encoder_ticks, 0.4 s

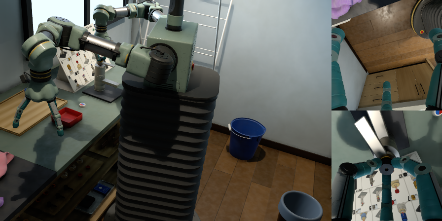R joints 86 67 -89 111 -126 107 167, 434 -374 1005, 0 0 -100, 93 37 0, 20, tips 0 -18 146, 16 9 146, -16 9 146. L joints 101 -4 80 110 -64 -119 22, 348 492 1138, 0 0 -100, 0 -100 0, 142, tips 0 82 147, 71 -41 147, -71 -41 147. Torso joints 437. Base. Camera -111 1419 1786, 8 -86 -50, -98 -15 11
3032,2816,1038,3310,611,3269,3952,20,0,-18,146,16,9,146,-16,9,146,3200,2005,2958,3296,1319,700,2303,142,0,82,147,71,-41,147,-71,-41,147,437,0,0,2048

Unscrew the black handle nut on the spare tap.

3076,2815,966,3308,640,3221,3578,4,0,6,132,-14,-8,124,14,-9,124,3200,2004,2959,3294,1318,700,2306,142,0,82,147,71,-41,147,-71,-41,147,436,0,0,2048
